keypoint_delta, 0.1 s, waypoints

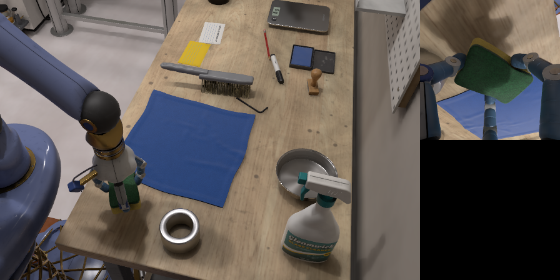R -190 743 483, 0 100 0, -28 0 96, 64, tips 0 -42 146, 34 20 146, -34 20 147. Camera 1723, 0 76 65, 100 -1 0

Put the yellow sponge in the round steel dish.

R535485502502501522522496498t500502500i496498499m503498499
